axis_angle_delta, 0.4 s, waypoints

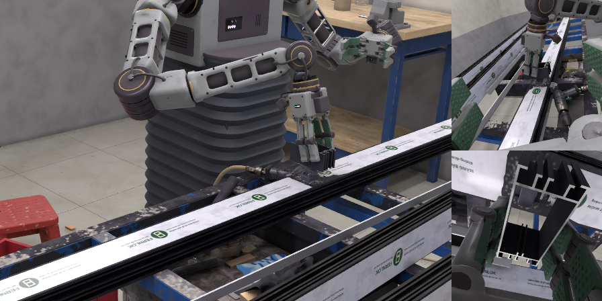R 598 -225 128, 32 0 -95, 1 100 0, 45. L 465 112 292, 34 -94 -7, -94 -34 4, 112. Camera 1594 -1519 729, -67 66 -35, 69 72 4

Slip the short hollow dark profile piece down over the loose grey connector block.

right position: 0.1 -0.7 -0.1; rotation: -0.89 -0.05 0.45 0.1; gripper: 3.4
left position: 0.0 0.0 0.0
